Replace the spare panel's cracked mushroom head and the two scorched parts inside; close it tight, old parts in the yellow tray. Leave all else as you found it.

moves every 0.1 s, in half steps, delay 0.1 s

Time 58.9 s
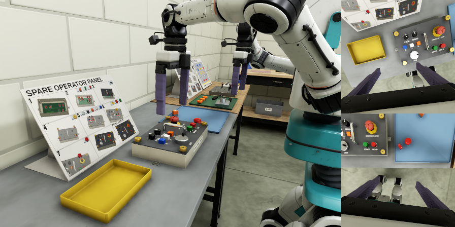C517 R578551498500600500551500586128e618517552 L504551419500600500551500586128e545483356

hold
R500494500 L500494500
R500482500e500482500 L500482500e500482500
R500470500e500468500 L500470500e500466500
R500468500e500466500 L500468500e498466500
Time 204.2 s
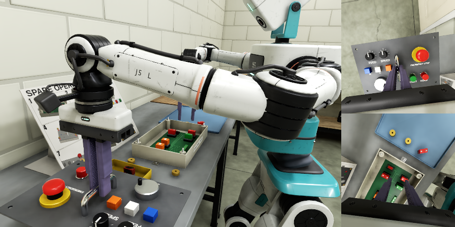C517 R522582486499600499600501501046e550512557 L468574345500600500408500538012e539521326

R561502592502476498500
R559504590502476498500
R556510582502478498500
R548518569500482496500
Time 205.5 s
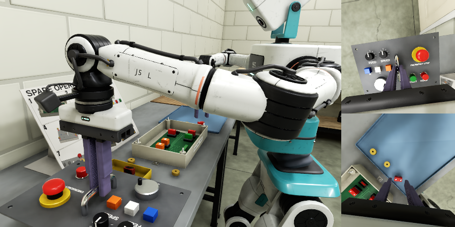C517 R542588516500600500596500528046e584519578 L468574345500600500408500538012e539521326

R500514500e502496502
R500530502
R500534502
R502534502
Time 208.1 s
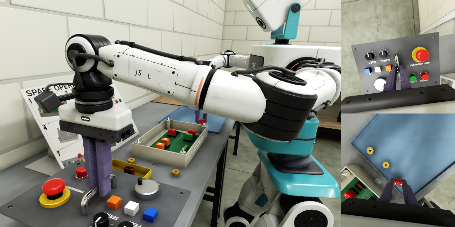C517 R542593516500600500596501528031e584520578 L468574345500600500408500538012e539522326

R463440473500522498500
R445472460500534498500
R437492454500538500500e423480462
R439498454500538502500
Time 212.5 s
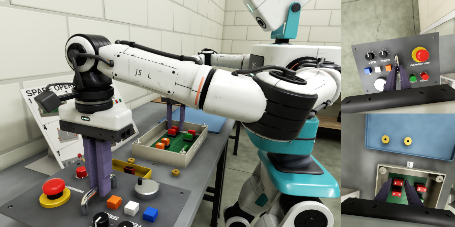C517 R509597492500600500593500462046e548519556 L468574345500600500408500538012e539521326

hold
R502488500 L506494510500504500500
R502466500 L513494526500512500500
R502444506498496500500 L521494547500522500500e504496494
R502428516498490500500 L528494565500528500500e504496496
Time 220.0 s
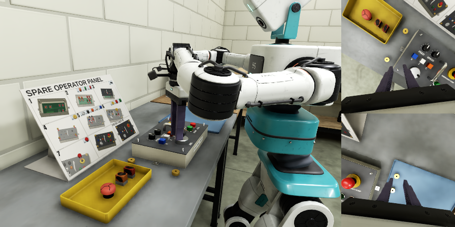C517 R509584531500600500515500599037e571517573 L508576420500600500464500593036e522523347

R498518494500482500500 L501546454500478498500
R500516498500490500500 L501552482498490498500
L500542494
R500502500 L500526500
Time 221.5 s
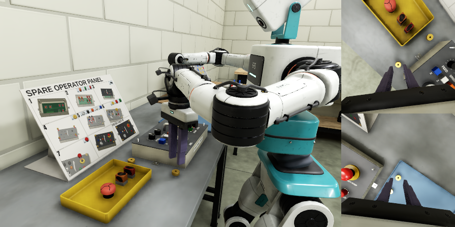C517 R508587530500600500494500600037e570518573 L508591408500600500446501584036e530530337

R500514500500466500500 L500530500
R500522500500468500500 L500530500e504508496
R500540502500478500500 L500528500e502504500
R500556502 L500524500
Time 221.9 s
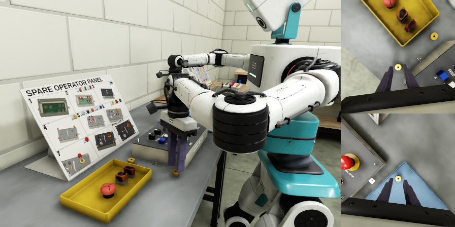C517 R508591530500600500470501595037e570520573 L508598408500600500446500584036e530532336

R500552500500498500500 L500520500
R500536500 L500516500
R500518498
hold
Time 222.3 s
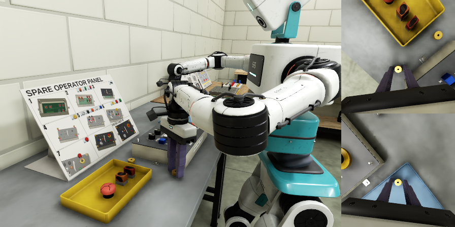C517 R508601530501600500466501594037e569523572 L508602408500600500446500584036e531534336

L500500500
R500498500500500502463 L500500500500500500464
hold
hold
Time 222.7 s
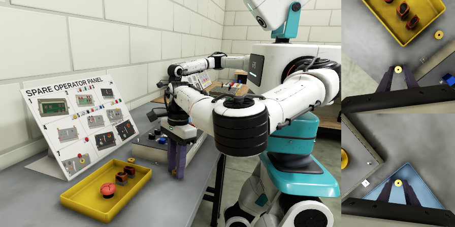C517 R508602530500600500466500594037e569523572 L508602408500600500446500584036e531534336

hold
hold
hold
hold
hold
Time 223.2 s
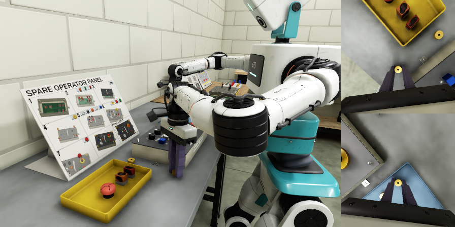C517 R508601530500600500466500594025e569523572 L508602408500600500446500584025e531534336

R500478500500498500500 L500482500500496500500
R500450500500494500500 L500460500500490500500
R498424498500488500500 L500438500500470500500
R496414490500482498500 L502424502500450500500
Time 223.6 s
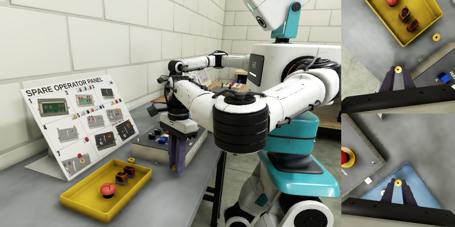C517 R508594530499600499463500593025e570522573 L508597408500600500440500580025e530532336

R489430460502478498500e469470481 L507424518500434500500
R480458427502476500500e445474464 L515436538500428500500
R475482413502478500500e437484456 L520464557500436500500
R475496413500484500500 L524490563500450500500e467494549
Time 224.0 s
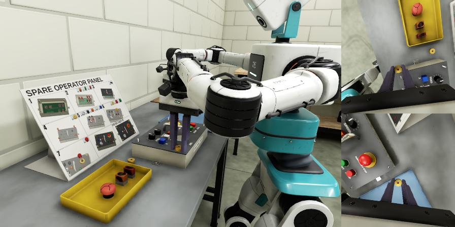C517 R505581519500600501448499585025e564516569 L511582414500600500410500543025e527527340

R482508433498488500500 L521506551500466500500e475500543
R489514460498492500500 L513512530502480500500e487502526
R495510482 L506510514
R498504494 L500504504502498500500
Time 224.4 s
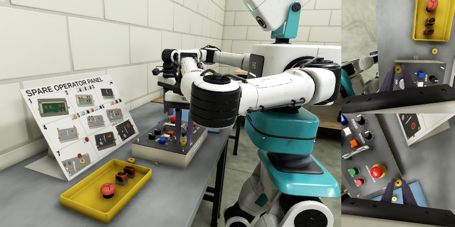C517 R501583507500600500441500581025e553515561 L514583423500600500402500521025e521526349

L500500500
R500500500
hold
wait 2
R500508500 L500508500
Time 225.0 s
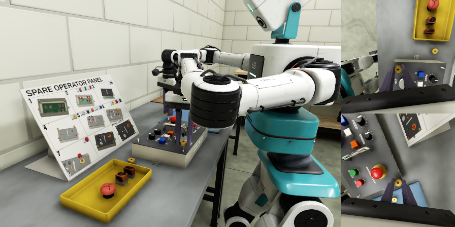C517 R501583506500600500441500581025e553516560 L514583423500600500402500521025e522527349

R500516500 L500516500
R500518500 L500518500
R500514500 L502516500
R500512500 L502514500
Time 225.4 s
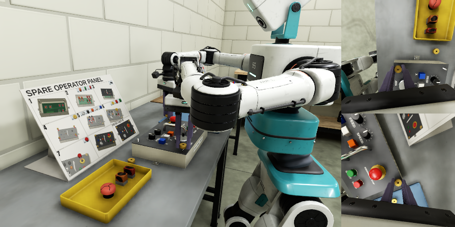C517 R501586506500600500441500581025e553517560 L514586423500600500402500521025e522528349

R500512500 L500512500
hold
hold
R500504500500546500500 L500504498498546498500
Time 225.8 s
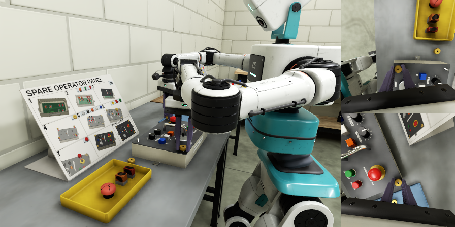C517 R501588506500600500441500581025e553518560 L514588423500600501402499521025e522529349

R500504500500592500500 L500504498498592500500
R500504500500608500500 L500504498498608500500
R500504500500610500500e500498500 L500504498498610500500
R500504500500612500500 L500504498498610500500
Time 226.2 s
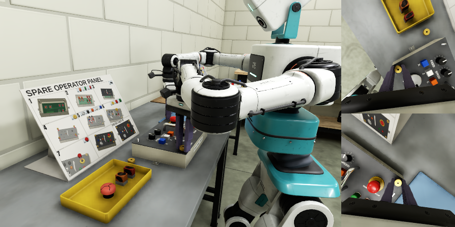C517 R501588506500600500501500600025e553518560 L514588423500600500434500575025e522529349

R500504500500612500500 L502504498498610500500
R500504500500610500500 L502504498498612500500e500494498
R500502500500610500500 L502504498498612498500
R500502500500612500500e500496500 L502504498498610498500
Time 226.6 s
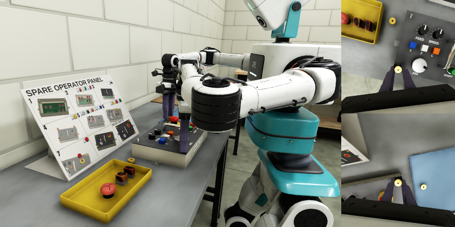C517 R501588506500600500574500567025e553518560 L514588423499600501511500599024e522528349

R500502500500612500500 L502504498498610500500
R500502500500610500500 L500504498498612500500
R500502500500608500500e500498500 L500504498498612500500
R500502500500610500500 L500504498498610500500
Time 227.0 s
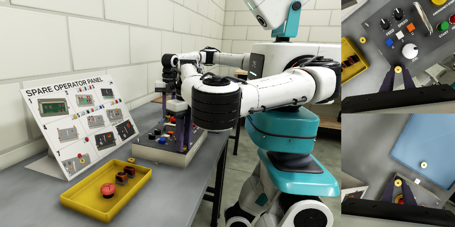C517 R501588506500600500599500490025e553517560 L514588423500600501581500559024e522528349

R500502500500610500500 L500504498498610500500
R500502500500610500500e504494502 L500504498498612500500
R500502500500610500500 L500504498498612500500e498494500
R500502500500610500500 L500502498500610502500
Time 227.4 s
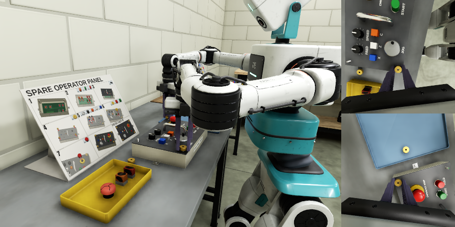C517 R501588506500600500560500420025e553516560 L514588423500600500598500480024e522528349

R500502500500610500500 L500502498500610502500
R500502500500610500500 L500502498500610500500
R500502500500610500500 L500502498500610500500
R500502500500610500500 L500502498500610500500e500494500
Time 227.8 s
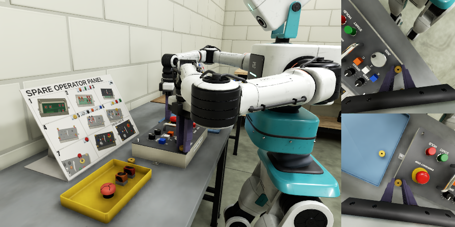C517 R501588506500600500481500402025e553515560 L514588423500600500552500415024e522527349

R500502500500610500500 L500502498500610500500
R500502500500610500500 L500502498500610500500
R500502500500610500500 L500502498500610500500
R500502500500608500500 L500502498500610500500e500494500
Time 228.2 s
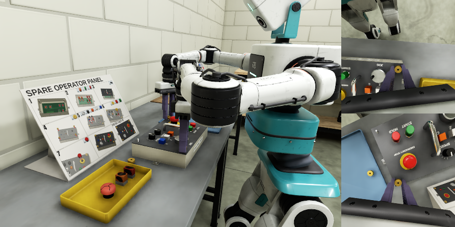C517 R501588506500600500415500448025e553515560 L514588423500600500472500404024e522526349

R500502500500608500500 L500502498500610500500
R500502500500610500500e500494500 L500502498500610500500
R500502500500602500514 L500502498500602500514
R500502500500564500511 L500502498500564500511
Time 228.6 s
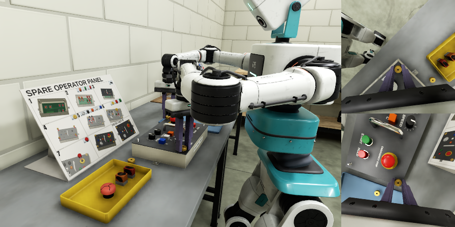C517 R501588506500600500404500527025e553515560 L514588423500600500411500455024e522525349

hold
hold
R498498500500492502500 L500502500500492500500
R498498500500454502500 L500500500500454500500
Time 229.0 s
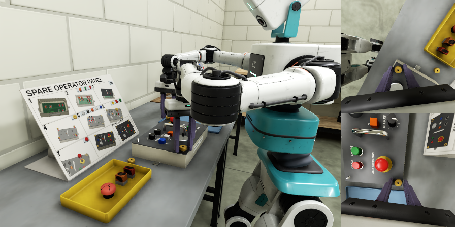C517 R501588506500600500410500543036e553515560 L514588423500600500404500472035e522525348

R500500500500412500500 L498500500500412500500
R500502500500392500500 L498500500500392500500
R500500500500390500500e500498500 L500500500500388500500e500500498
R500500500500390500500 L500498500500388502500
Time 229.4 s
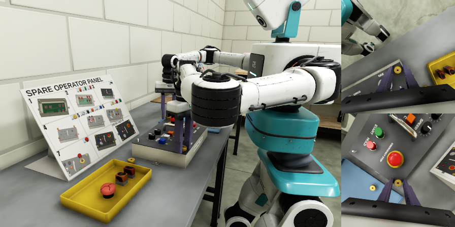C517 R501588506500600500402500480036e553516561 L514588423501600500440500420035e522526348

R500500500500388500500 L500498500500390502500
R500500500500388500500 L500500500500390500500
R500500500500390500500 L500502500500390500500e500498500
R500500500500390502500 L500500500500390500500
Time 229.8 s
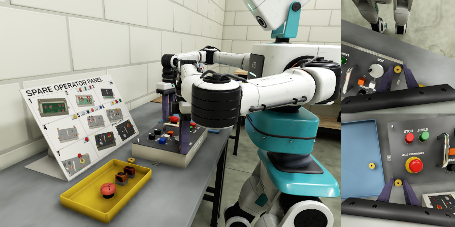C517 R501588506500600500449500414036e553516560 L514588423500600500520500402035e522527348

R500500500500390502500 L500500500500390500500
R500500500500388500500 L500500500500388500500
R500500500500388500500 L500500500500388500500e498498504
R500500500500390500500e500498500 L500500500500390498500
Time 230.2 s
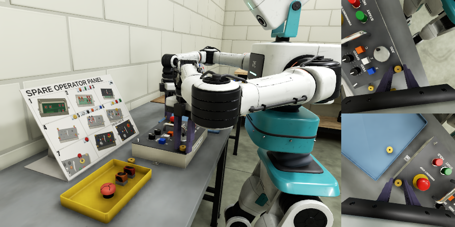C517 R501588506500600500530500405036e553517561 L514588423499600500586500449035e522527348

R500500500500390500500 L500500500500390500500
R498500500500390502500 L500500500500390500500
R500502500500398500464 L502502500500398500464
R500498500500436500500 L500500500500436500500
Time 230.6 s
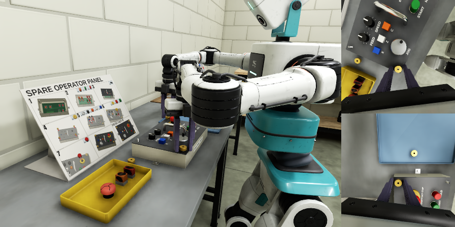C517 R501588506500600500590500457036e553517561 L514588423500600500596500529035e522526348

L500500500500478500500
hold
R500500500500508500500 L500500500500508500500
R500502500500546500500 L498500500500546500500
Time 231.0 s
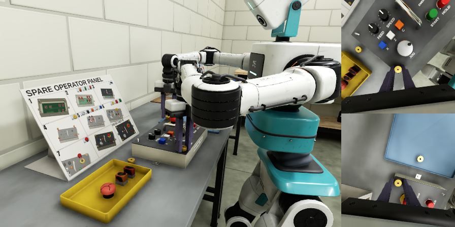C517 R501588506500600500597500474036e553517561 L514588423500600500589500546024e522527349

R500500500500588500500e500490498 L498500500500588500500
R500500500500606500500 L498500500500608500500e500496498
R498500500500610500500e500498500 L500500500500610500500
R498500500500612500500 L500500500500610500500
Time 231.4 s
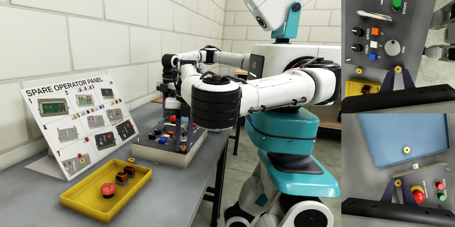C517 R501588506500600500562500422025e553515560 L514588423500600500598500483024e522527349

R498500500500612500500 L500500500500612500500
R498500500500610500500 L500500500500612500500
R498500500500610500500 L500500500500610500500e500492498
R498500500500612500500 L502500500500610500500
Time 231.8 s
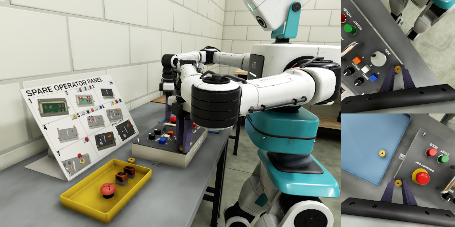C517 R501588506500600500483500401025e553516560 L514588423500600500553500415024e522527349

R498500500500612500500e500494500 L502500498500612500500
R498500500500610500500 L502500498500612500500
R498500502500610500500 L502500498500610500500
R498500502500612500500 L502500498500610500500
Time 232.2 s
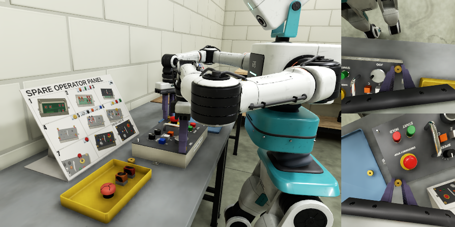C517 R501588506500600500416500446025e553515560 L514588423500600500473500404024e522525349

R500500502500612500500e502490500 L502500496500612500500
R500500502500610500500 L502500496500612500500
R500500502500604500514 L502500496498602500515e500496496
R500500502500564500511 L500498496498564500512
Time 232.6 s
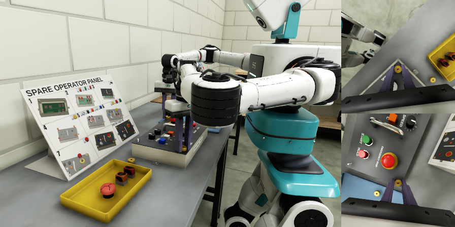C517 R501588506500600500403500526025e553514560 L514588424500600501411500455024e522526349

R500500502500522500500
R500500500
hold
hold
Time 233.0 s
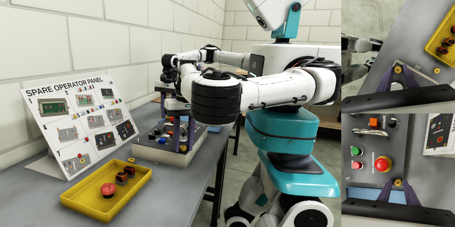C517 R501588506500600500410500544036e553514560 L514588423500600500404500473036e522525349

hold
hold
R500500500500456500500 L500502500500456500500
R500500500500412500500 L500500500500412500500
R500500500500396500500 L500500500500396500500
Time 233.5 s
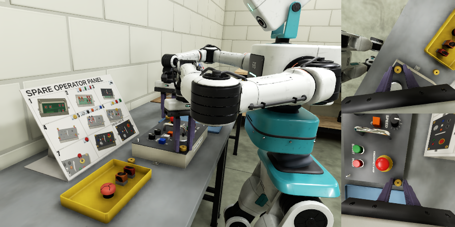C517 R501588506500600500405500532036e553514560 L514588423500600500408500460036e522525349

R500500500500396502500 L500500500500396500500e500498500
R500500500500396502500 L500500500500396500500
R500500500500396500500 L500500500500396500500
R500500500502396500500 L500502500500394500500
